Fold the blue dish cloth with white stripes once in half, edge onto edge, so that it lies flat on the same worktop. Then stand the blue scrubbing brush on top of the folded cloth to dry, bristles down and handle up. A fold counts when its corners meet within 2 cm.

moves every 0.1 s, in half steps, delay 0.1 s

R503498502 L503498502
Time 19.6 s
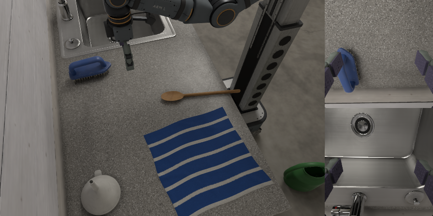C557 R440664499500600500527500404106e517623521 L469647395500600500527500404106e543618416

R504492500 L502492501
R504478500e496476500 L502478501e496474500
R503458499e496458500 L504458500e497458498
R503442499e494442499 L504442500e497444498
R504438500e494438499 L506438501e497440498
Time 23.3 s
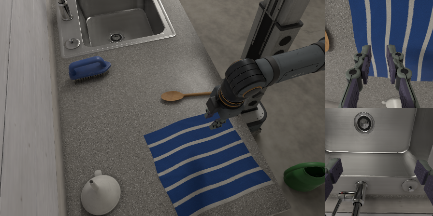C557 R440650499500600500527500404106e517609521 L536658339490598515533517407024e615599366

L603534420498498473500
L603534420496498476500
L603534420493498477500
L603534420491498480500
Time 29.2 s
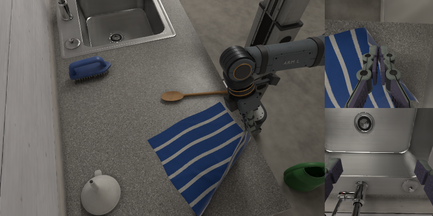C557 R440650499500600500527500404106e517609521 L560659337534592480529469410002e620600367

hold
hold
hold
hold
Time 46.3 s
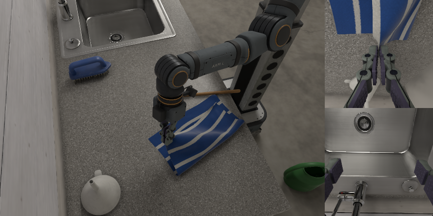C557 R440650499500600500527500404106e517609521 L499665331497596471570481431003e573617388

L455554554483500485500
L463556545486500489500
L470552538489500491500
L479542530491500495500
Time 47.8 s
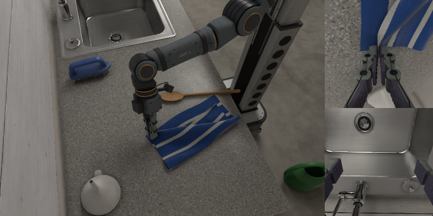C557 R440650499500600500527500404106e517609521 L489680342508591459567465435003e556614402

hold
hold
L503496502
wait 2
L505486503500504496500
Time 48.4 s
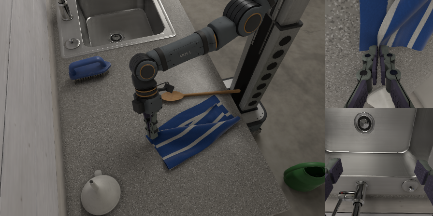C557 R440650499500600500527500404106e517609521 L489680342508591459567465435003e557614402

L507474504502508489500
L507460511502512482500
L504456521502514478500
L492468535498510485500
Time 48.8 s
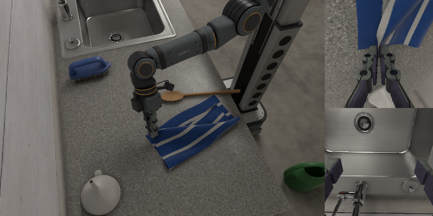C557 R440650499500600500527500404106e517609521 L489677343511591460563462432003e556613402

L481488547491506495500
L478512540487500506500
L479530527485498512500
L484534511489498514500
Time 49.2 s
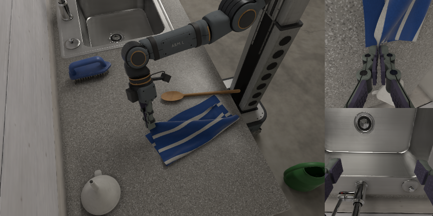C557 R440650499500600500527500404106e517609521 L487674348514589457557457430003e553613406

L489530503492500514500
L496518500495500511500
hold
hold
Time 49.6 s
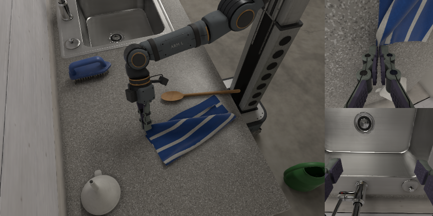C557 R440650499500600500527500404106e517609521 L484680349508587451561457433003e554615408

hold
hold
L509494494503502499500
L513492487507502500500
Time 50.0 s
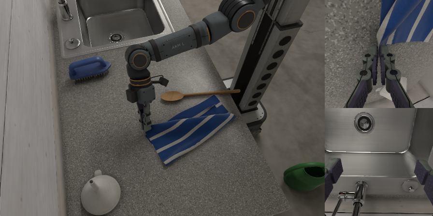C557 R440650499500600500527500404106e517609521 L483680349506587451562458433003e554616408

L516494482511504502500
L516498482511504502521
hold
L509498494
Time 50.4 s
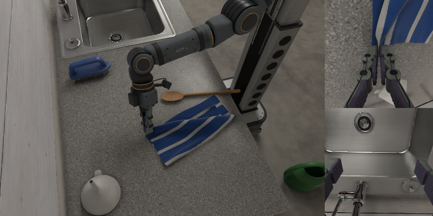C557 R440650499500600500527500404106e517609521 L485680346505589456561462430003e556616405

hold
L503496502
hold
L502492504
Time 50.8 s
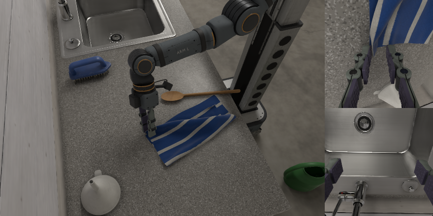C557 R440650499500600500527500404106e517609521 L486680346505590456560463430024e557616404

L502478513
L503458525502500501497
L522438537506500501500
L548428544512502500500
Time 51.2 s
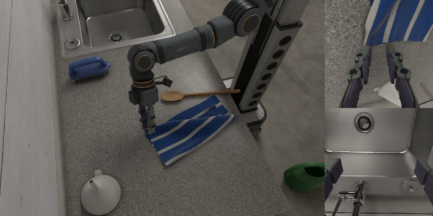C557 R440650499500600500527500404106e517609521 L485677347505590456560463430024e558617405

L584442547519502500500
L609462548523502500500
L625482549528502501500
L632492548528504501500
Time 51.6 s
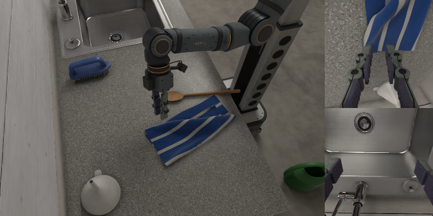C557 R440650499500600500527500404106e517609521 L496668355503593464560470426021e570626404

L634496549531504500500
L634500549531504500500
L631506550531502500500
L625512549529502499500
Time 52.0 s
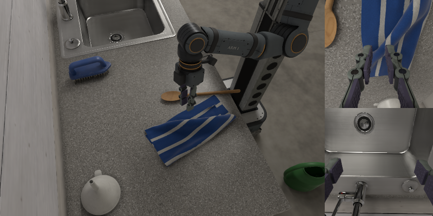C557 R440650499500600500527500404106e517609521 L517667362500598479559483421021e594631395

L614520544527502498500
L596524538524502499500
L576524533520502498500
L558518524516502501500
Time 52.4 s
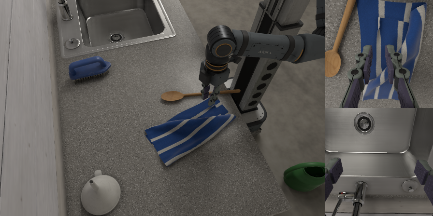C557 R440650499500600500527500404106e517609521 L536670370500600492557494418021e617621382

L537510516
hold
hold
hold
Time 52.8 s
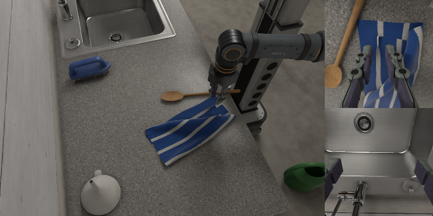C557 R440650499500600500527500404106e517609521 L543673373500600499557499418021e625611376

hold
L504514505501500498500
L504532505501502498500
L505546508
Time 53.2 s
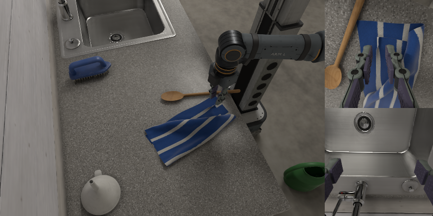C557 R440650499500600500527500404106e517609521 L543674373500600500557500418021e625611376

L504548505500502500500
L504542505500502500500
L502534504
L502520504
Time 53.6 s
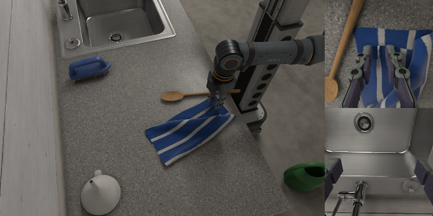C557 R440650499500600500527500404106e517609521 L544682373501600500555500417021e624619382

hold
hold
L502498501
L502498501500500500479
hold
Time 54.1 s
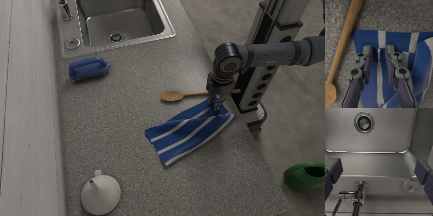C557 R440650499500600500527500404106e517609521 L544684373500600500555500417021e624621384

hold
hold
hold
hold
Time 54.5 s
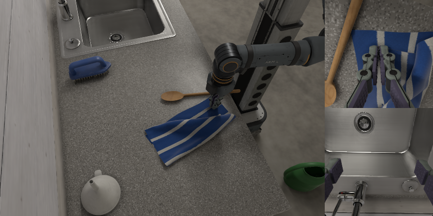C557 R440650499500600500527500404106e517609521 L544684373501600500555500417002e624621384

L502494501
L502484501499500497500
L503470499499500494500
L503452495498500492500
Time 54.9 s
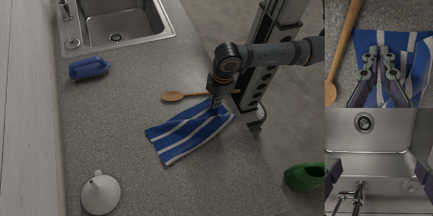C557 R440650499500600500527500404106e517609521 L544683373501600500555500417002e624621384

L506438490497500489500
L508426479495500485500
L514420469493500484500
L521424454493500484500
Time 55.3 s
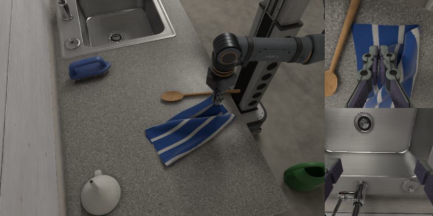C557 R440650499500600500527500404106e517609521 L544675371506600499555496417002e622617380

L527432444493500484500
L529446452491502488500
L527458472489502491500
L517480515486502496500
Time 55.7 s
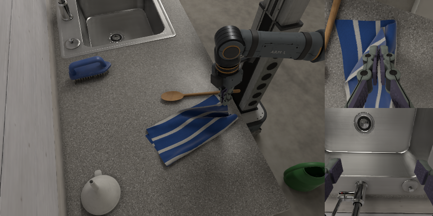C557 R440650499500600500527500404106e517609521 L548663362515599494554487417002e620608372

L504500551486500501500
L494524574487500506500
L490542578488500509500
L491554572489500510500
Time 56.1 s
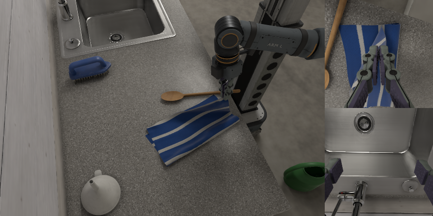C557 R440650499500600500527500404106e517609521 L548664370515598486554481418002e621612375

L494560564490500508500
L494556555493500503500
L497550547494500499500
L498540538496500495500
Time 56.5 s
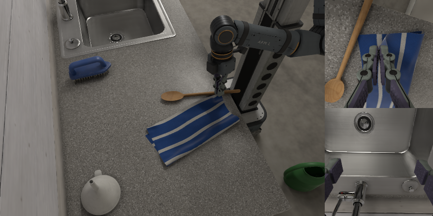C557 R440650499500600500527500404106e517609521 L547673379511598482554479419002e621628392

L497530531497500493500
L497518520
hold
hold
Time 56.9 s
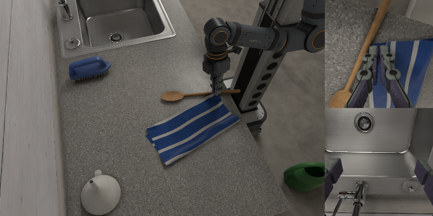C557 R440650499500600500527500404106e517609521 L546679384514597481554476419002e618636406

hold
hold
hold
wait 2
L500498500
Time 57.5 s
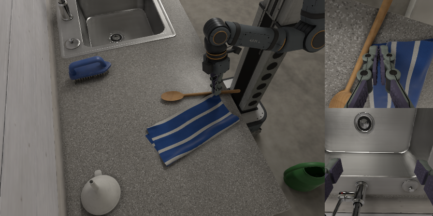C557 R440650499500600500527500404106e517609521 L546679385514597481554476419002e618637407

hold
hold
hold
L502498501498500499513
hold
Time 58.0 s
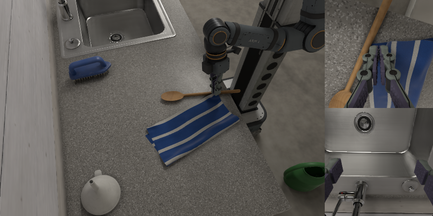C557 R440650499500600500527500404106e517609521 L545679384514597480554476419002e617637407

hold
hold
L503496502501500503500
L502486504502500508500
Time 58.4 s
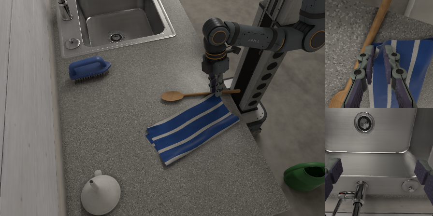C557 R440650499500600500527500404106e517609521 L545679384515597480554475419015e617637407

L500474504501500517505
L489458498501502524500
L476450493503502533509
L447452475507504535500
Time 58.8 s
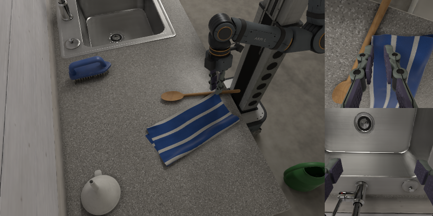C557 R440650499500600500527500404106e517609521 L544675384505598480555481419020e621634402

L421464456509506531500
L398478440510508525500
L389488432509508520500
L385492432506508513500
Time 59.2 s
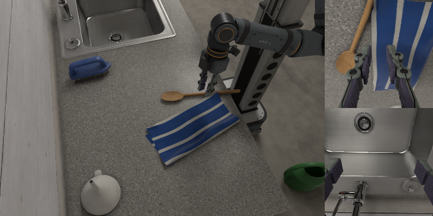C557 R440650499500600500527500404106e517609521 L534670378490598484555492417024e620627389

L385494432505508508500
L385496434505508503500
L387498435504508500500
L389504436504508498500
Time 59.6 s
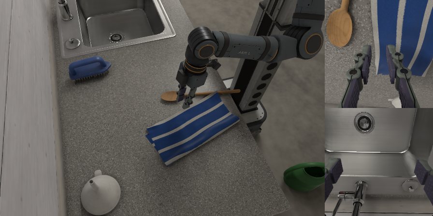C557 R440650499500600500527500404106e517609521 L512669365484598490551499414024e602629391

L391510440502508497500
L403514448501508494500
L418516457500506496500
L436514467500504496500
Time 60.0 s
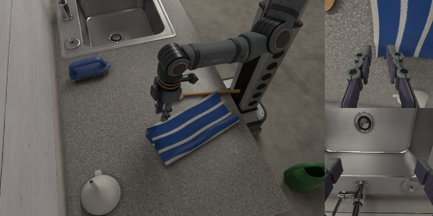C557 R440650499500600500527500404106e517609521 L495672355487599494548500412024e578624393

L453510478499504497500
L472504488
hold
L497498501
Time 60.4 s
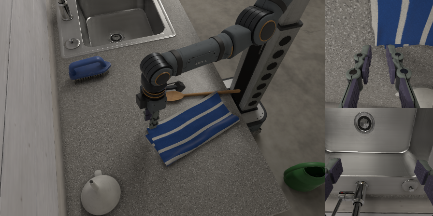C557 R440650499500600500527500404106e517609521 L487674350489599494546500411024e565616394

hold
hold
hold
L502514504501500498500
L501528506
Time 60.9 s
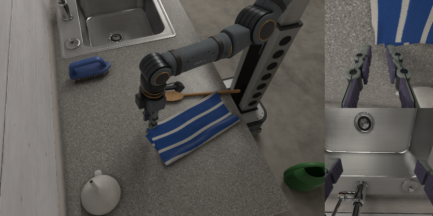C557 R440650499500600500527500404106e517609521 L487674350489599494546500411024e565616394

L500540507502498497500
L500542507
L501538506
L502530504
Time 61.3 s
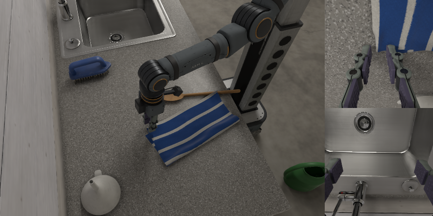C557 R440650499500600500527500404106e517609521 L487681351491599495546500411024e562614395

L502516504500500500500
L503504502
hold
L503496502
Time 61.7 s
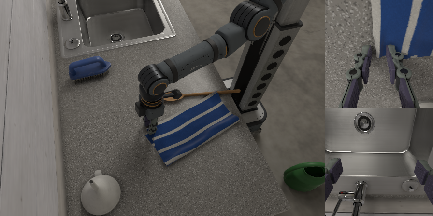C557 R440650499500600500527500404106e517609521 L486684351491600495547500411024e561613396

L503496502500500500476
hold
hold
hold
hold
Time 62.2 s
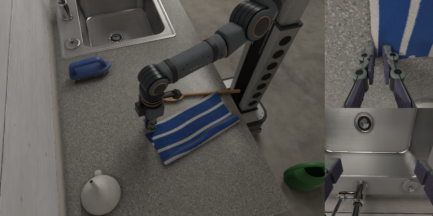C557 R440650499500600500527500404106e517609521 L486684351491600495546500411011e561613395

hold
L503496502495500504500
L504494500491498511500
L506492499486496519500
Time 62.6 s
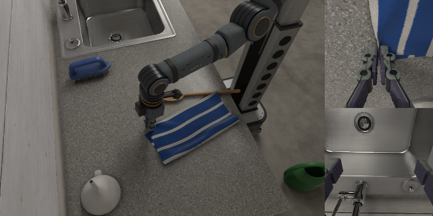C557 R440650499500600500527500404106e517609521 L486684351490599494546499411002e561614396

L508488498481496528500
L509488496477496533500
L508490498475496536500
L506492494476494535500
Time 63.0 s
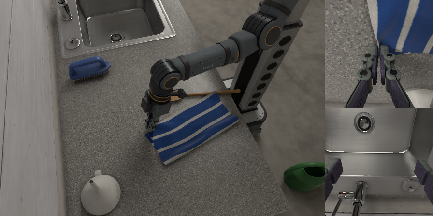C557 R440650499500600500527500404106e517609521 L487683350476596483549497413002e572623397

L505494489482492529500
L501496484494492513500
L496498483509494494500
L493498484519494477500
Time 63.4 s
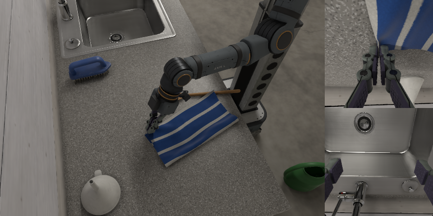C557 R440650499500600500527500404106e517609521 L488682348464589474553496415002e583629397

L494498487524496468500
L495496492524496468500
L496494495522498471500
L498494499517498475500
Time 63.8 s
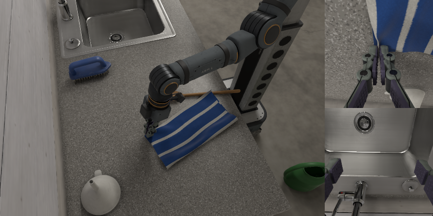C557 R439650499500600500527500404106e517609521 L486683345480597486555499416002e570620395

L500494500514498481500
L503494502508500486500
L503494502505500491500
hold
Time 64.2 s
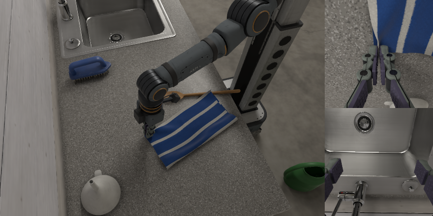C557 R440650499500600500527500404106e517609521 L485683344490599494555500417002e557607393

L504494505
hold
hold
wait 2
L506496506499500502513
